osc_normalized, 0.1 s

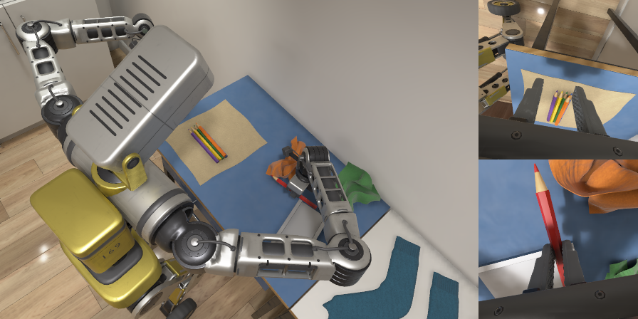R 442 -260 868, 0 0 -100, 100 8 0, 13. L 393 312 924, -5 -34 -94, 99 -14 0, 39. Base. Camera -84 -361 1789, 45 28 -85, 67 -73 11

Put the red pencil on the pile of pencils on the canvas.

[-0.019, 0.137, 0.004, -0.002, -0.001, -0.033, 0.84, 0.000, 0.000, 0.000, 0.000, 0.000, 0.000, 0.29, 0.000, 0.000, 0.000]
